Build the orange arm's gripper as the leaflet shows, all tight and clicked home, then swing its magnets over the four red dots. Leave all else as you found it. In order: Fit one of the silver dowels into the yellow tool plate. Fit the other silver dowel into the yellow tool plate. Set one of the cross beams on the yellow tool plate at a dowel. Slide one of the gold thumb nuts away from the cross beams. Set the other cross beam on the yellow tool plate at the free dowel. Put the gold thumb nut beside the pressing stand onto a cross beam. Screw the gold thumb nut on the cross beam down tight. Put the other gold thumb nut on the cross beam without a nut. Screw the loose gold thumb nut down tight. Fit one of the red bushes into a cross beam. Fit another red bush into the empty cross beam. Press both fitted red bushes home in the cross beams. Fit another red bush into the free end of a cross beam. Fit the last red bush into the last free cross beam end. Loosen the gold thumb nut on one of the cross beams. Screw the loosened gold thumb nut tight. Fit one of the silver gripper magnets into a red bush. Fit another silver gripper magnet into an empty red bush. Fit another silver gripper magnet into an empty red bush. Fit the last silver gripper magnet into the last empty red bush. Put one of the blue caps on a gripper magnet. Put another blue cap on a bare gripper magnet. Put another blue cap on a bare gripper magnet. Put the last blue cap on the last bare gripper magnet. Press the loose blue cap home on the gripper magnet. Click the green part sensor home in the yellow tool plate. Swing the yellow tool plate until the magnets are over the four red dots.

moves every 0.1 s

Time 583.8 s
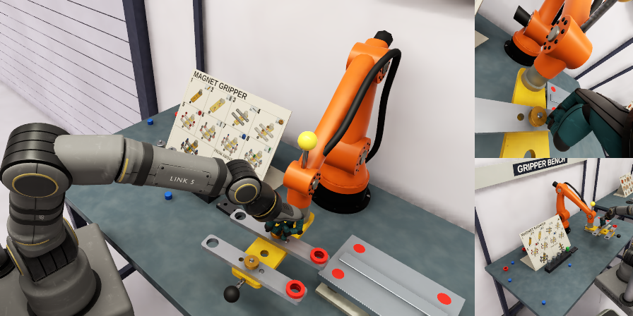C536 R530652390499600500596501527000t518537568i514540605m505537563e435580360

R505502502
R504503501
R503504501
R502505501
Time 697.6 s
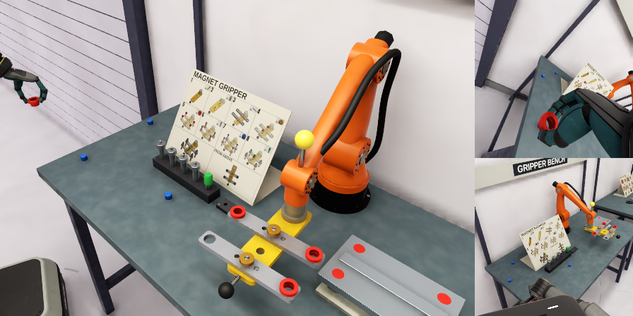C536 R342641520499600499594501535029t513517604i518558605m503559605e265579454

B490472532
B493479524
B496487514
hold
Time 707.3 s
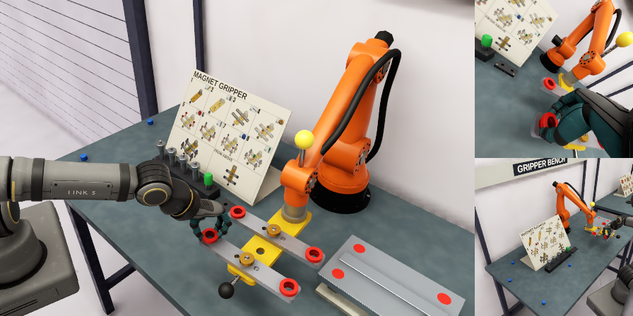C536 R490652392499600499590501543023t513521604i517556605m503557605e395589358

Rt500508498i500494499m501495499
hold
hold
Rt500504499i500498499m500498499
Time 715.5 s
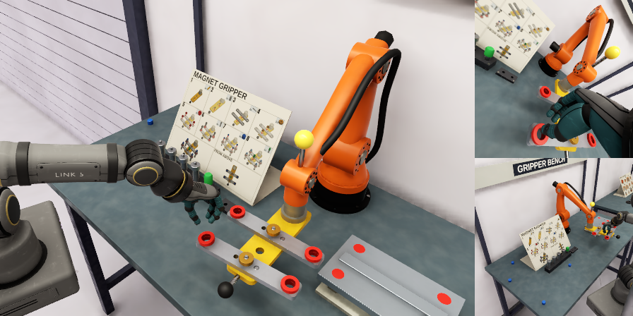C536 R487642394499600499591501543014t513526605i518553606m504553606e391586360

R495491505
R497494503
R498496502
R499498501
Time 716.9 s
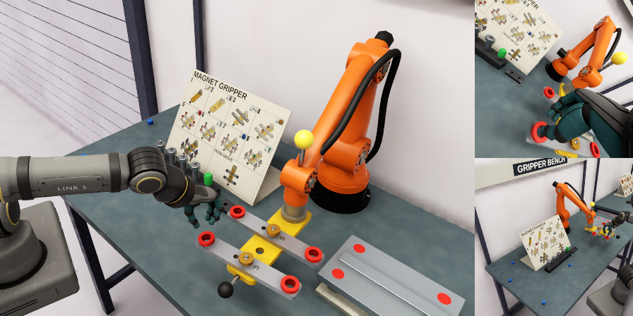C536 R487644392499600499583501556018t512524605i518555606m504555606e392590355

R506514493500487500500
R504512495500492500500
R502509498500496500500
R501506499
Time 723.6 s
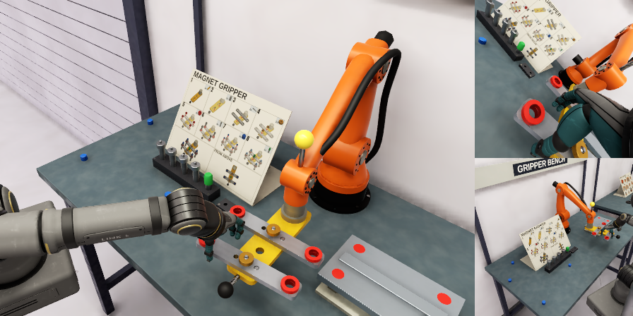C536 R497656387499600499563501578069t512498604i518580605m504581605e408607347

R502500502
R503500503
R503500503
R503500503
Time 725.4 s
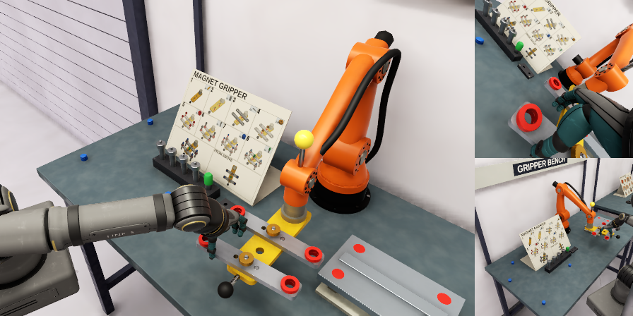C536 R499656389499600499563501578071t512497604i518580605m504581605e410607348

hold
R502501503
R502501503
hold
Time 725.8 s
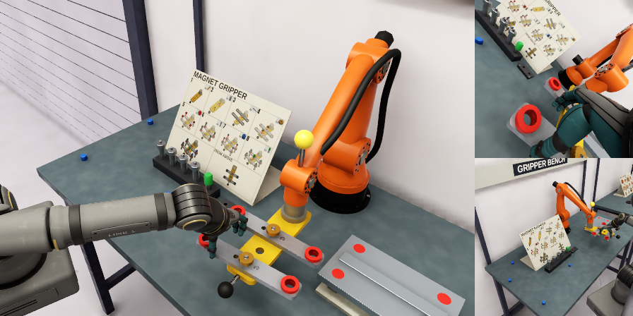C536 R499656390499600499563501578072t512496604i518580605m504581605e410607349

R502501502
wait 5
R502500502
hold
R503501503
hold
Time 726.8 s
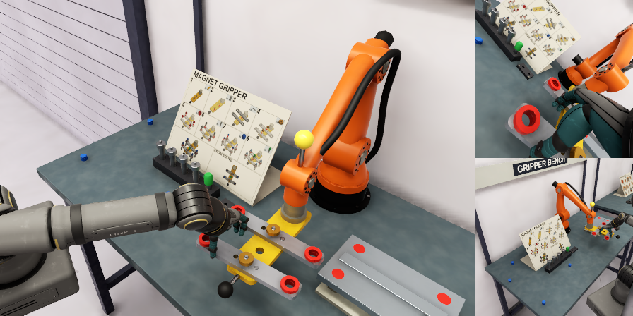C536 R499656390499600499563501578073t512495604i518580605m504581605e411607349

R502501503
R502501503
hold
hold
R501500503
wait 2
Rt501505501
R502500503
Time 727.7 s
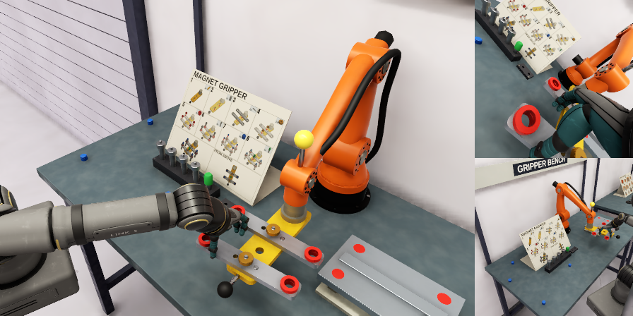C536 R499656390499600499563501578074t512494604i518580605m504581605e411607349

hold
Rt500505501
hold
hold
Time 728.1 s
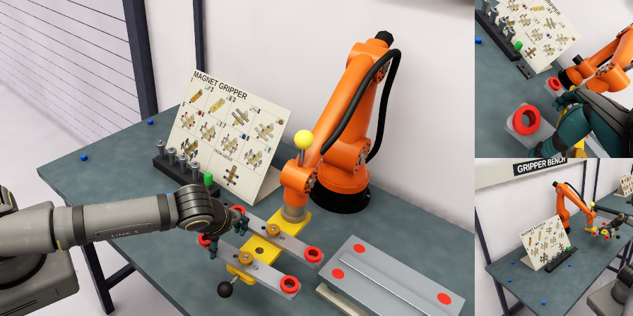C536 R500657390499600500563501578075t512493603i518580605m504581605e411607349

hold
R502497503
hold
R503497504499500500500
hold
R503498504
hold
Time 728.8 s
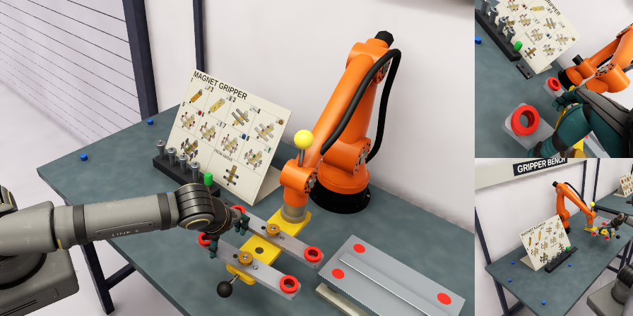C536 R500656391500600499563501578076t514492603i518580605m504580605e411607349

R503499504
hold
hold
hold
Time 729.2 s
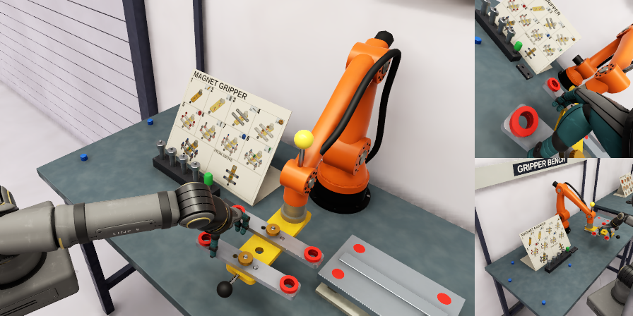C536 R500656391499600499563501578077t514491603i518580605m504580605e412607350

R502500503
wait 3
R503500504
hold
R504501505
R504501505
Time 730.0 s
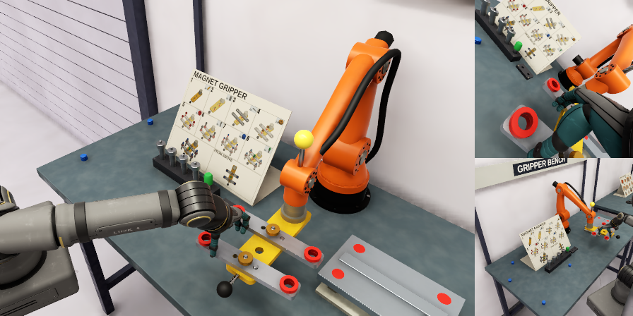C536 R500656391499600499563501578078t513490603i518580605m504580605e412607350

hold
Rt499510502
R503500504
hold
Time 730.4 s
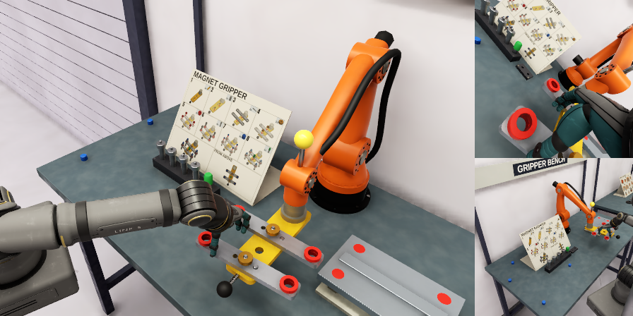C536 R500656391499600498563502578079t514489603i518580605m504580605e412607350

R503501504
hold
hold
hold
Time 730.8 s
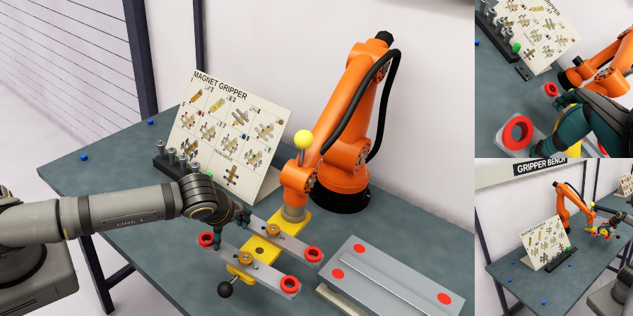C536 R501654393499600498563503578071t512497604i518580605m504580605e413606352

Rt500503500
Rt500501500
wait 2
R501506497
R500504497
R500501497
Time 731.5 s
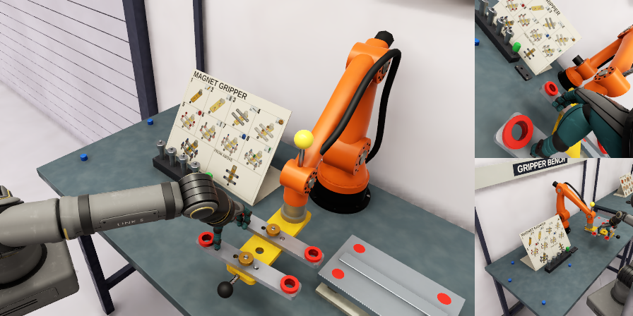C536 R501654393499600497563503578070t512498604i518580605m504580605e413606352

R500497497
R501494497
R501490499
R500487500
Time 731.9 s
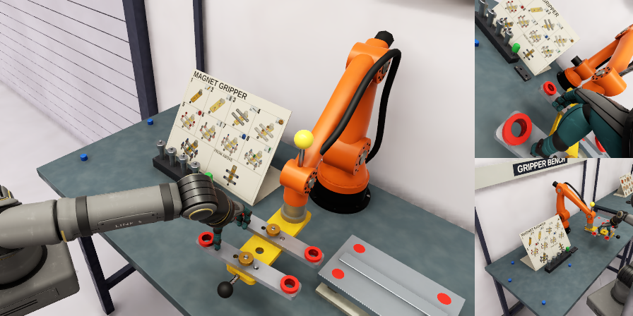C536 R501652392499600498563502578069t512498604i518580605m504580605e412606351

R500486501
R500487500
R501489500
R501492500
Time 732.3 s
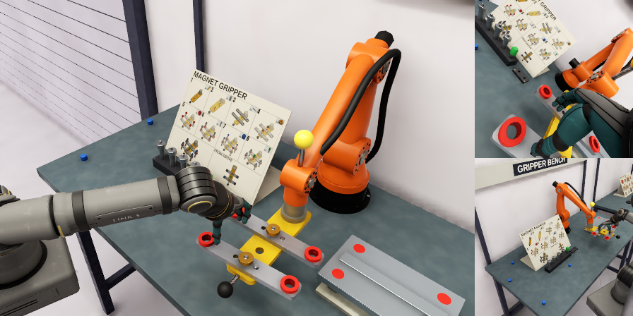C536 R501648392500600499563501578069t512499604i518580605m504580605e412605352

R501495501
R501497501
hold
hold
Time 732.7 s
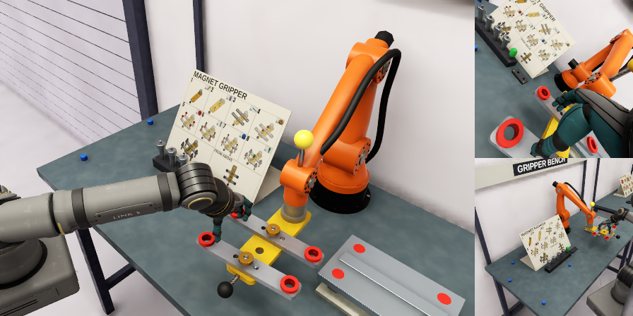C536 R501647392500600499563501578069t512499604i518580605m504580605e412605352

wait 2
R498500500t500506500i500493500m500495500
R496500500
R492500500m500495500
R489500499t500504500i500496500m500498500
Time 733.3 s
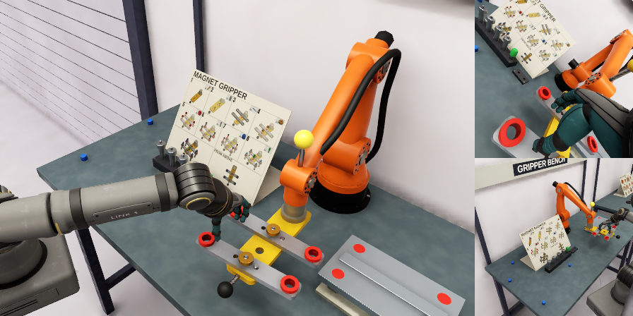C536 R500647392500600499563501578059t513504604i518574605m504576605e411604352

R486500499t501511500i499493500m500496500
R485501499t500501500i500500501m500498500
R485502500i500502500m500499500
R485502500i500504500
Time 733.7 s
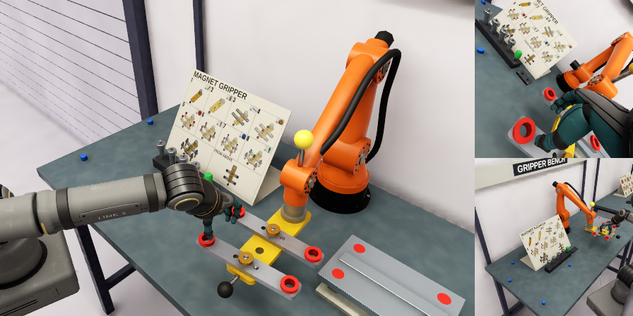C536 R495647392500600499563501578052t513508604i518572606m504573605e407602350

R484503500
R484503499
R488506499
R493510499
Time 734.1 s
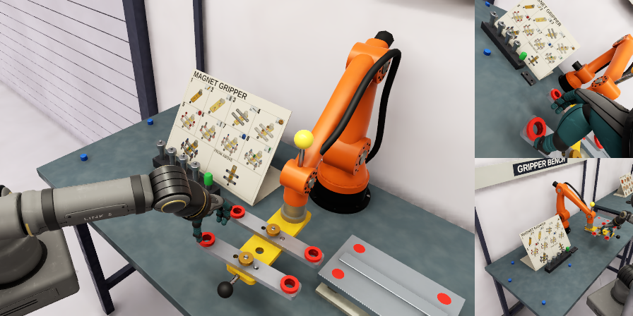C536 R490648391500600499563501578055t513505604i518574605m504574605e402601348

R497514499
R499516499
R500516500
R500516501
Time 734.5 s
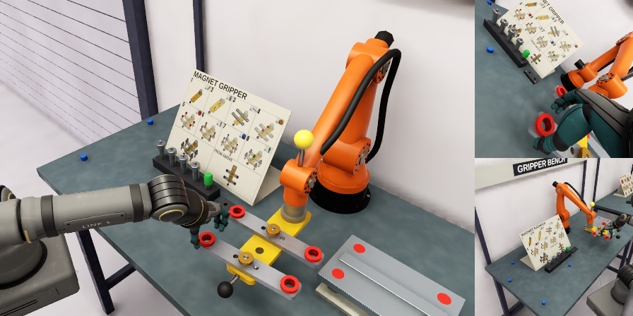C536 R489653391499600499563501578056t513505604i518574605m504574605e401602347

R500514501
R500511501
R499508500
R500505500
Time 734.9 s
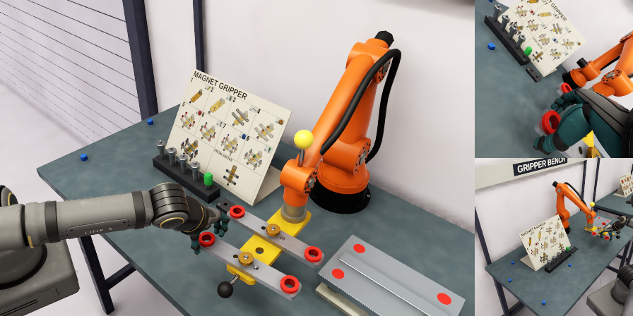C536 R489657391499600499563501578056t513505604i518574605m504574605e402603346

hold
hold
R500500501
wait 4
R501500501
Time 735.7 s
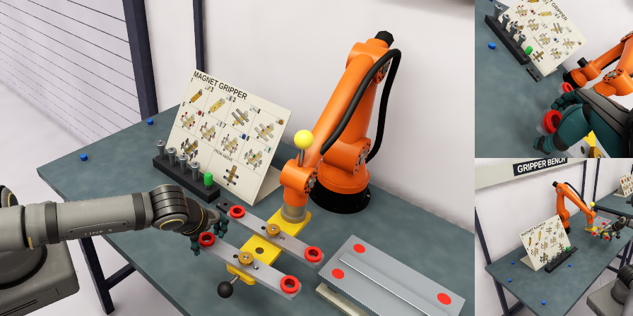C536 R489658391500600499563501578056t513505604i518574605m504574605e402603346

R502500501
R503500502
R503500502
R503499503
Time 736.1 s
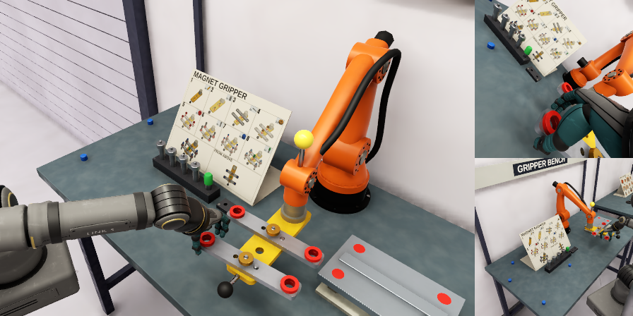C536 R489658392500600499563501578056t513505604i518574605m504574605e402603346

R503499503
R504499503
hold
R503500502
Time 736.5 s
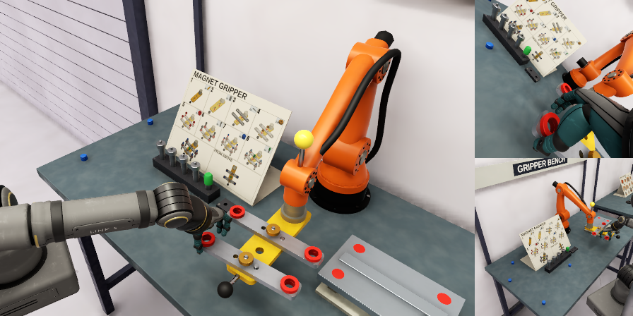C536 R490658392499600499563501578057t513504604i518574605m504574605e403603347

hold
hold
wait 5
R502500501
hold
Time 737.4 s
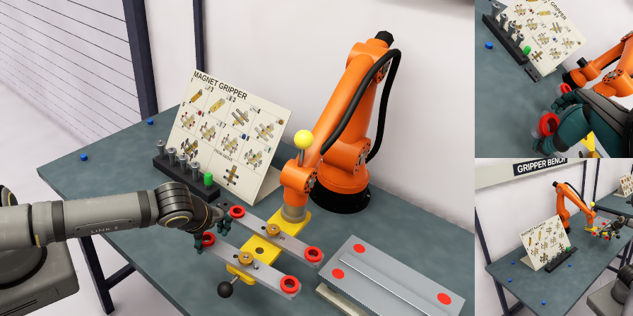C536 R491658392500600499563501578058t512503604i518574605m504574605e404603347

R503500501
hold
R503501501
hold
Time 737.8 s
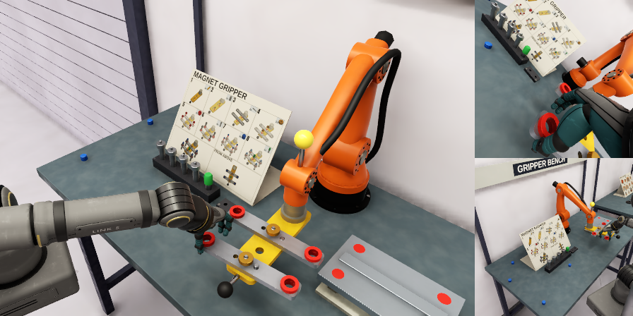C536 R491658392499600499563501578059t513502604i518574605m504574605e404604347

R503500502
hold
hold
hold
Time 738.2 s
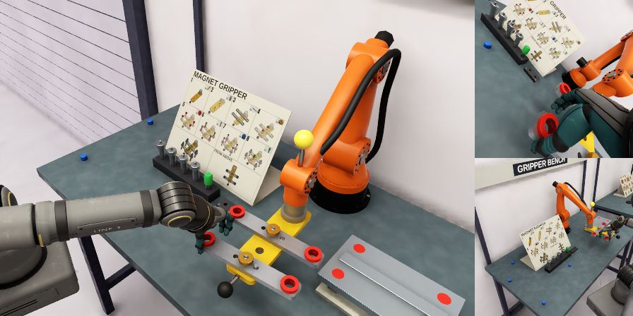C536 R492658393499600499563501578060t514501604i518574605m504574605e405604347

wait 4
R502501501
R503501501
R504501502
R504500502
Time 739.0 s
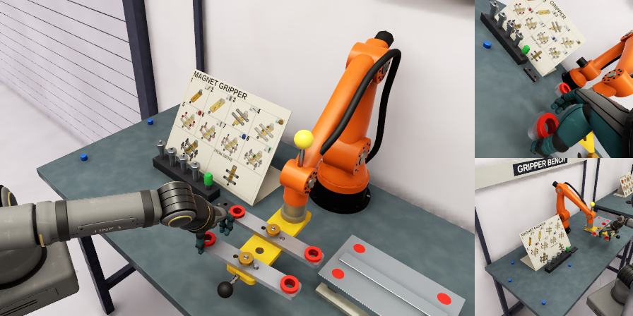C536 R492658393499600499563501578061t514500604i518574605m504574605e405604347

hold
R503500502t498506500
R503501502
hold
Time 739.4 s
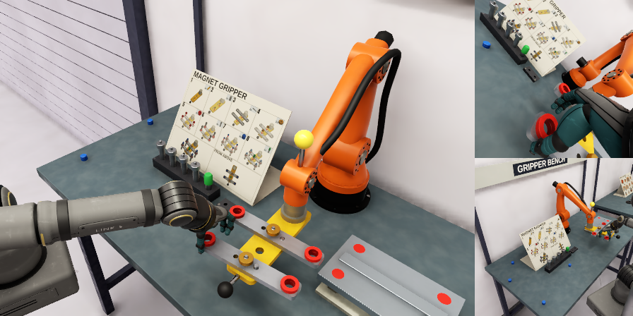C536 R492657393499600498563502578062t515499604i518574605m504574605e405604348

hold
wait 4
R503502502
R504502503
hold
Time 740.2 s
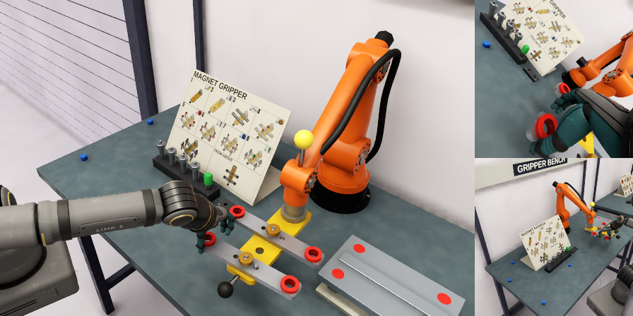C536 R493658393499600498563502578062t515499604i518574605m504574605e406604348

R504501503
hold
R504501503
hold
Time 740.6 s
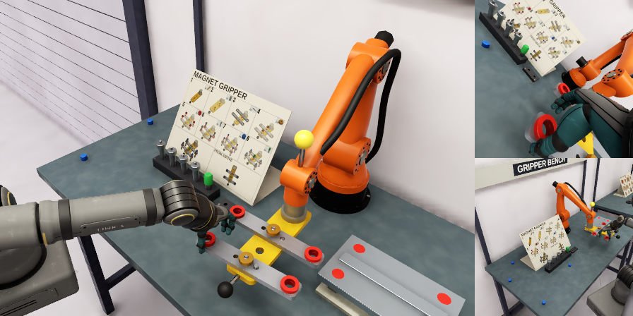C536 R493657393499600498563502578063t515498604i518574605m504574605e406604348

hold
hold
hold
hold
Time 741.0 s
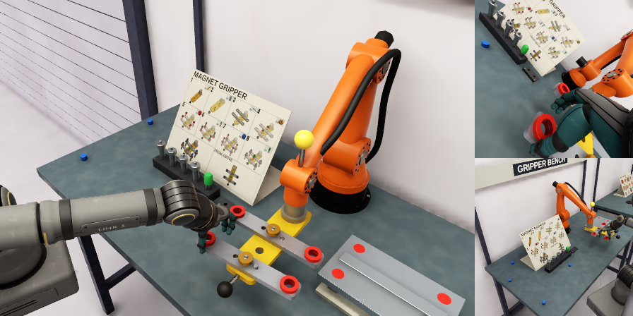C536 R493657393499600498563502578063t514498604i518574605m504574605e406604348

hold
hold
hold
hold
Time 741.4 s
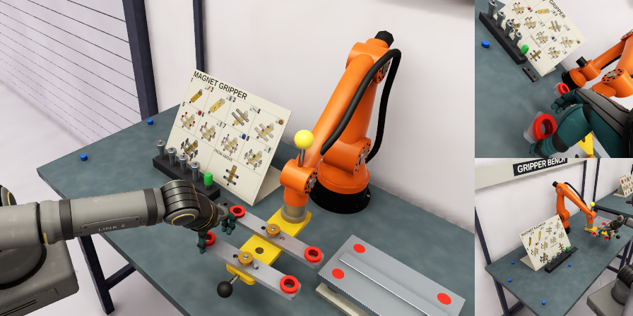C536 R493657393499600498563502578063t514498604i518574605m504574605e406604348

hold
hold
hold
hold
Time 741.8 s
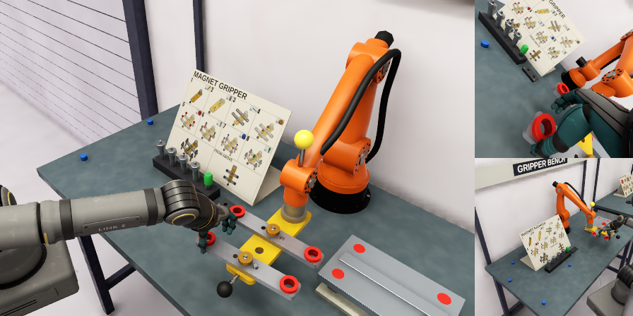C536 R493657393500600498563502578062t513499604i518574605m504574605e406604348

hold
hold
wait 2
R502502503
R503502503
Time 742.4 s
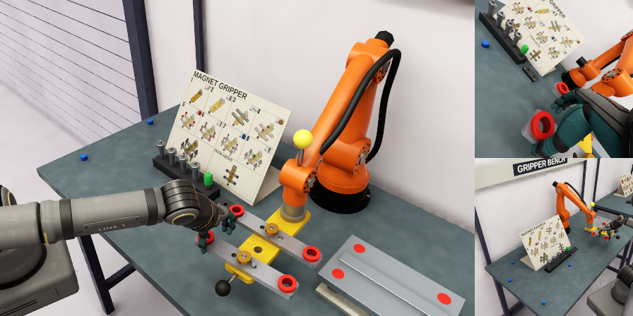C536 R493657393499600498563502578062t512499604i518574605m504574605e406604348

R503502504
R504502504
hold
hold
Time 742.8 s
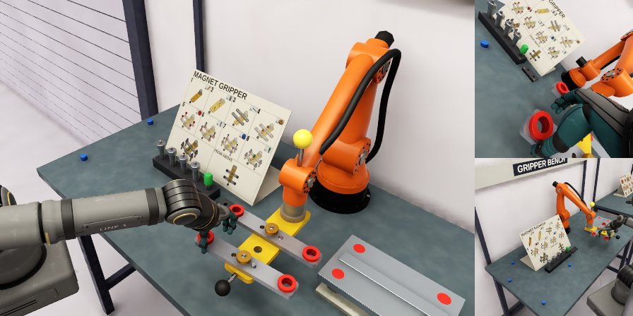C536 R494657393499600498563502578063t513498604i518574605m504574605e407604348

R503502504
R503502504
hold
hold
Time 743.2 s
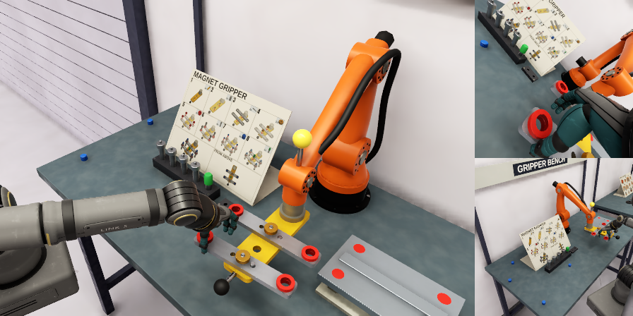C536 R494658393499600498563502578063t514498604i518574605m504574605e407604348

hold
hold
hold
hold
hold
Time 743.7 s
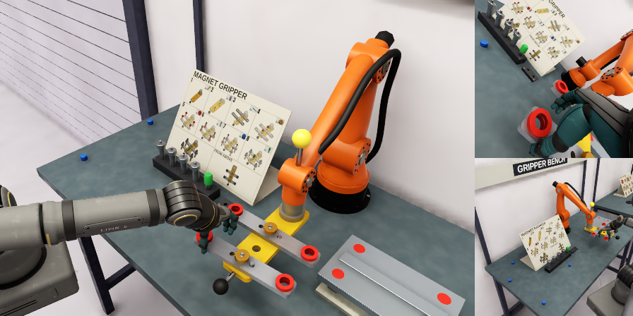C536 R494658393499600499563501578063t514498604i518574605m504574605e407604348

hold
hold
R501500502
R499500500
R497500497
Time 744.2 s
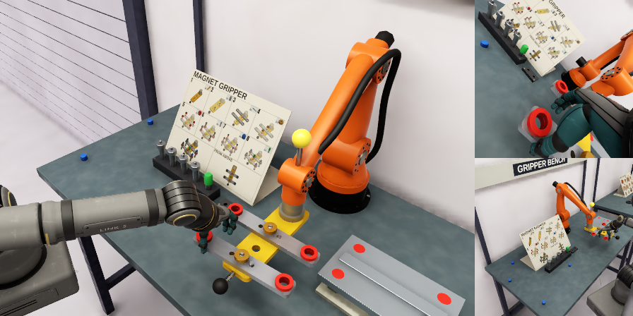C536 R494658393499600499563501578063t514498604i518574605m504574605e407604348

R496499494
R495495494
R496490495
R497486497
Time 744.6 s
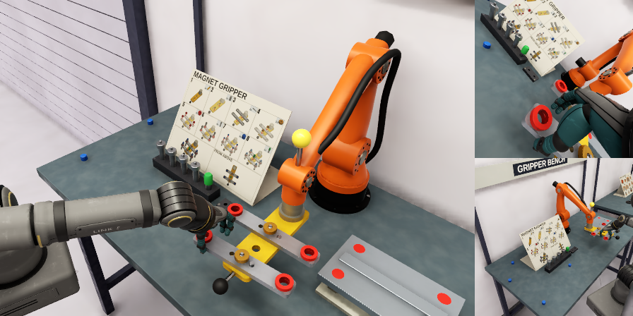C536 R492656392500600499563501578057t513504604i518574605m504574605e405604347

R499484499t500501500
R499484500
R500483501
R500483500
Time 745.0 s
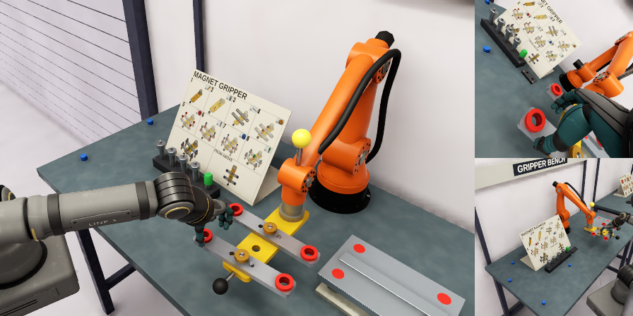C536 R492650391500600499563501578056t513505604i518574605m504574605e404602348

R501483500
R501486500
R501488500
R501492500
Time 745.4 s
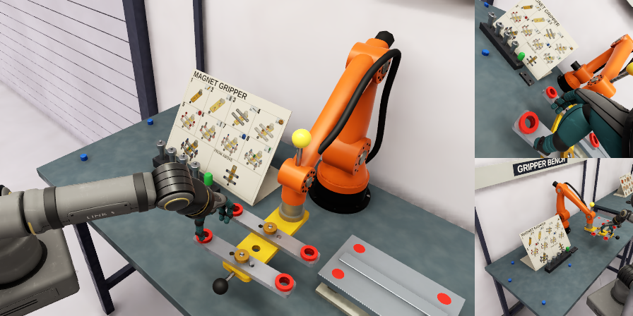C536 R492646391500600499563501578056t513505604i518574605m504574605e403601349

R500494501
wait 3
R501500500
hold
hold
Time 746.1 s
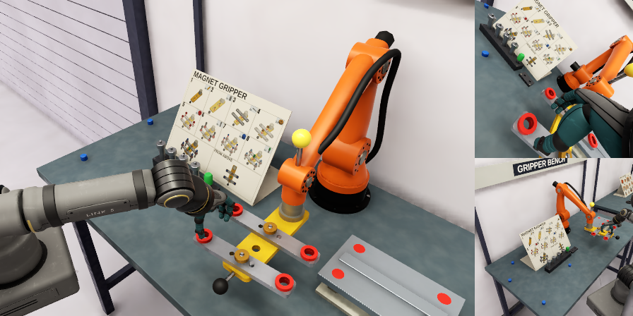C536 R492644391500600499563501578056t513505604i518574605m504574605e404601349

hold
R502500499500503500500t500504500i500497500m500497500
R505501497500506500500t500506500i500494500m500495500
R508501494500510500500
R511501492500513500500t500504500i500497500m500499500
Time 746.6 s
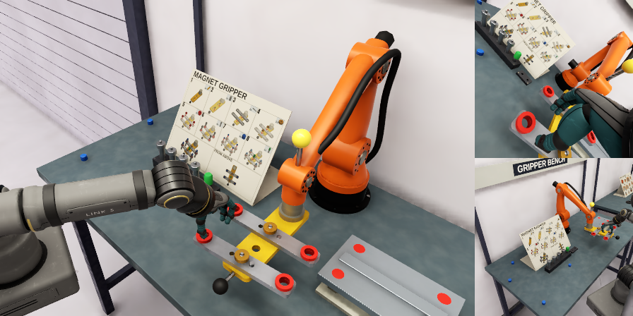C536 R493645390499600499567501574047t513510604i518569605m504570605e403600350

R514501490500516500500t501513499i500492499m500496499
R515501488500518500500t500503500i500498500m500499500
R516501487500519500500t500498500i500501500m500498500
R516501487500519500500
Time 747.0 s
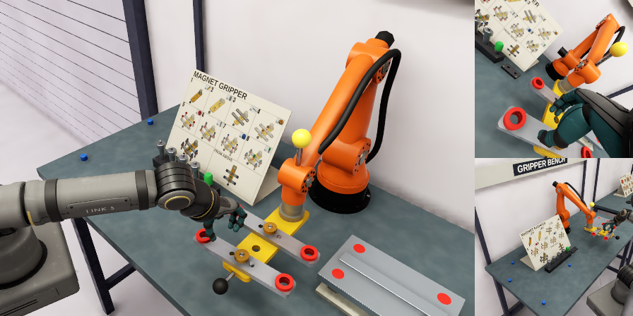C536 R498645386499600499580501560039t513515604i518565605m504568605e404598352

R516500488500519500500i500502500
R516500488500519499500
R516501488500519499500
R515503488499517499500
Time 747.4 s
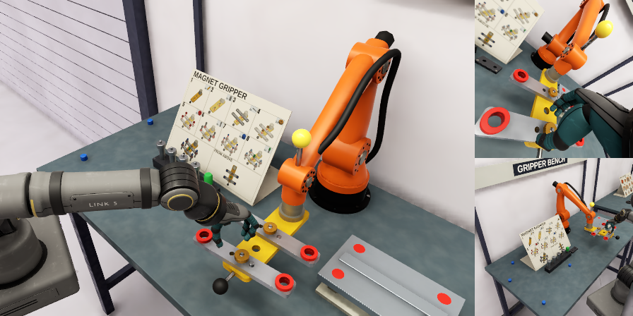C536 R503645383499600500590501543044t513511604i518568605m504567605e405595355

R514507489499512500500
R511511491
R507514494
R503514496
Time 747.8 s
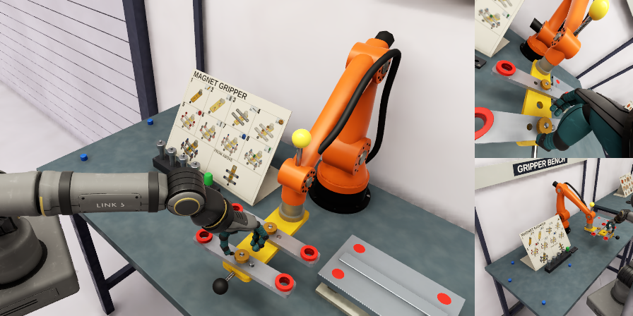C536 R507649379499600499595501531044t513511604i518568605m504567605e407596357

R501512499
R500509500
hold
hold
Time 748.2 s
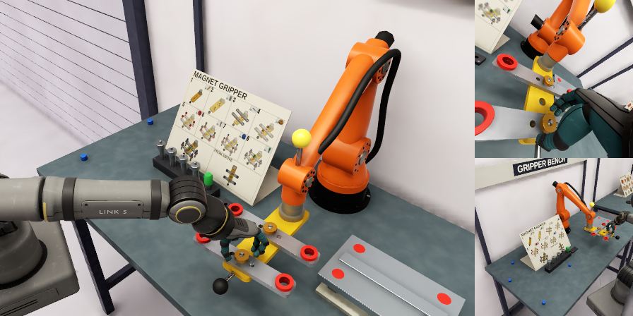C536 R507652379499600499595501531044t513511604i518568605m504567605e407596356

hold
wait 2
R501501501t500505500i500495500m500495500
R501502501
Rt500505500
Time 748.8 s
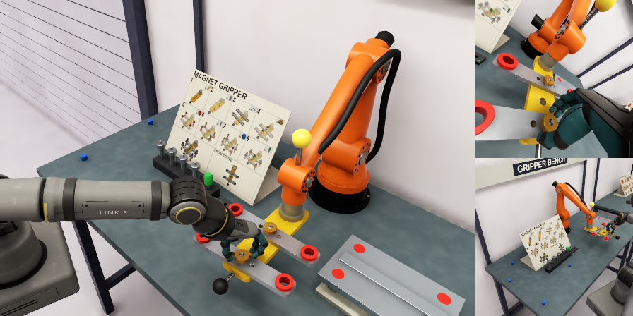C536 R508652379499600499595501531036t513514604i518564605m504563605e408597356

R501502501t500504500i500496500m500495500
Rt500504500i500496500
R501502501i500496500m500496500
R501501500t500503500i500496500m500496500
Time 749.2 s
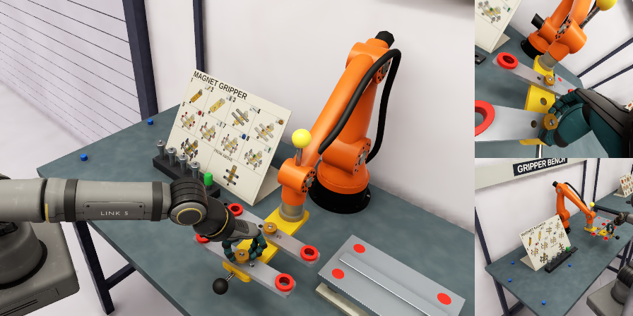C536 R508653379499600499595501531028t513518604i517559605m504559605e408597356

R501501500t500503500i500496500m500496500
R501500500500496500500t500504500i500496500m500496500
R501500501500491500500i500496500m500496500
R500501501500484500500t500504500i500496500m500495500
